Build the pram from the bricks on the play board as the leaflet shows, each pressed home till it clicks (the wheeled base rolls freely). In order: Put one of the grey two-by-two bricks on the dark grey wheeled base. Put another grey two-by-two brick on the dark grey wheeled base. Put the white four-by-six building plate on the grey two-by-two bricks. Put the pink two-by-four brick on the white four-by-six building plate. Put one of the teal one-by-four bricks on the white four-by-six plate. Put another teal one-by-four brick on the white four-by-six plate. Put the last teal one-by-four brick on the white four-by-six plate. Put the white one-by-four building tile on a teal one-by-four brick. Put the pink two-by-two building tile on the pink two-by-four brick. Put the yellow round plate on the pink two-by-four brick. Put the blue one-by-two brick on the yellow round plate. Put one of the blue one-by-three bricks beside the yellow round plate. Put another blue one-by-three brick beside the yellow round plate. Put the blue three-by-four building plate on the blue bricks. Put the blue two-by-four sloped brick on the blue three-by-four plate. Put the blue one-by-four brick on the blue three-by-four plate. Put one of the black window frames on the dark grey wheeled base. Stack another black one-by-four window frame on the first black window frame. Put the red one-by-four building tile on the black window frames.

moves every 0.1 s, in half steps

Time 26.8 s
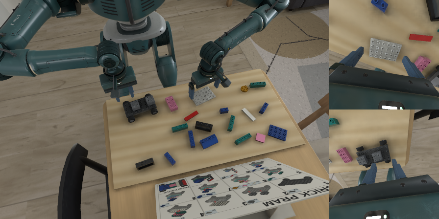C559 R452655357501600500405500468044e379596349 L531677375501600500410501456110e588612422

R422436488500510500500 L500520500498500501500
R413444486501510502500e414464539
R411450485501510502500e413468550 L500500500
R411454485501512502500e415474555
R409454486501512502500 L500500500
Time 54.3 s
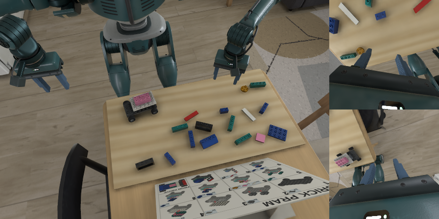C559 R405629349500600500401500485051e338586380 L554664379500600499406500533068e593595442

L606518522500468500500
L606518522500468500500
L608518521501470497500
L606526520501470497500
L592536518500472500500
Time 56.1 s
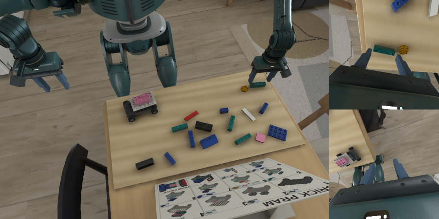C559 R405629349500600500401500485051e338586380 L591678388501600499400501493068e592590455

L502530499
L500526500
L500514500
hold
hold
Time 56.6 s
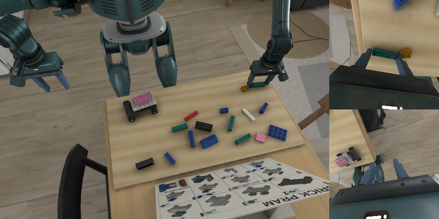C559 R405629349500600500401500485051e338586380 L591683388501600499400501493068e593592453

L500500500500500500483
hold
hold
hold
hold
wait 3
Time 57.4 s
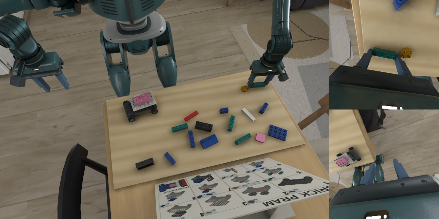C559 R405629349500600500401500485051e338586380 L591683388501600499400501493062e593592453

L500484500
L494466500
L465458495500498500500
L433458488
L413466484500496500500
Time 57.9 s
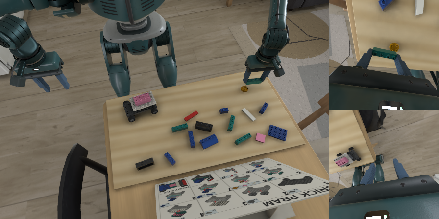C559 R405629349500600500401500485051e338586380 L582674386501600499400501492062e593590455

L405476485500494500500
L398482485500494500500
L398482483501494502500
L396484484501494502500
L394486486500494500500e502522436
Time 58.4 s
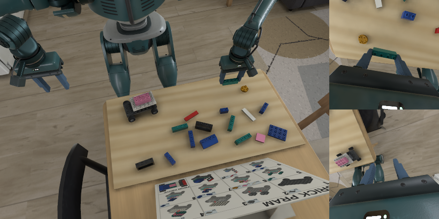C559 R405629349500600500401500485051e338586380 L555669382501600499401501486062e593595445

L397486487500492500500
L400482482500492500500
L396486486501492502500
L396486484501492502500
L394484484501492502500
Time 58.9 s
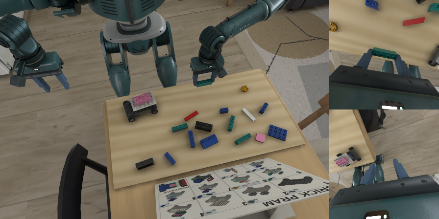C559 R406629349500600500401500485051e338586380 L527665378501600500402501479062e590603423

L396482484500492500500
L396484484500492500500e446520392
L396486484500492500500
L396486484501492502500
L396486484499492503500
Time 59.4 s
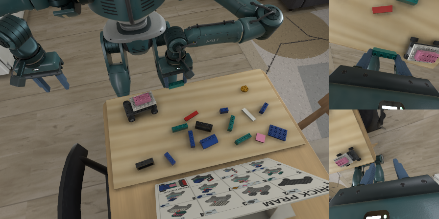C559 R405629349500600500401500485051e338586380 L502661375501600500404501473062e574609394

L398486485498492501500
L400484484500494500500
L400484482500494500500
L400488484499494503500
L412510487499496503500
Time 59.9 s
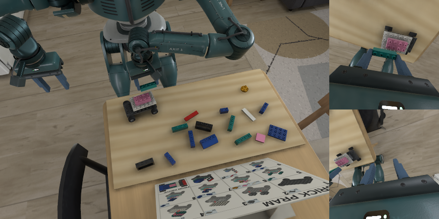C559 R405630349500600500401500485051e338586380 L472657370501600499406501466062e549612376

L427532490501496502500e431514476
L460542494500498500500
L489538499
L503526501
L502514499
